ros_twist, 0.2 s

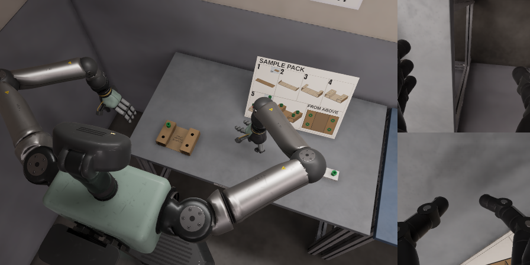R 541 -298 87, 3 5 -100, 65 76 5, 35, tips 0 -27 144, 23 99 133, 0 26 146, -23 103 129. L 475 309 122, -1 -15 -99, 5 99 -15, 116, tips 0 67 145, 23 -66 147, 0 -66 146, -23 -66 146. Base. Camera -99 -364 1348, 43 21 -88, 36 -93 -5

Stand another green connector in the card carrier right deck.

right_twist: {linear: {x: 0.006, y: -0.238, z: 0.002}, angular: {x: -0.07, y: 0.04, z: -0.07}}
right_gripper: {position: 0.035}
right_thumb: {thumb_x: 0.000, thumb_y: 0.000, thumb_z: 0.000}
right_index: {index_x: 0.000, index_y: -0.005, index_z: 0.005}
right_middle: {middle_x: 0.000, middle_y: 0.000, middle_z: 0.000}
right_ring: {ring_x: 0.000, ring_y: 0.000, ring_z: 0.000}
left_twist: {linear: {x: 0.000, y: 0.000, z: 0.000}, angular: {x: 0.00, y: 0.00, z: 0.00}}
left_gripper: {position: 0.116}
left_thumb: {thumb_x: 0.000, thumb_y: 0.000, thumb_z: 0.000}
left_index: {index_x: 0.000, index_y: 0.000, index_z: 0.000}
left_middle: {middle_x: 0.000, middle_y: 0.000, middle_z: 0.000}
left_ring: {ring_x: 0.000, ring_y: 0.000, ring_z: 0.000}
cmd_vel: {linear: {x: 0.000, y: 0.000}, angular: {z: 0.00}}
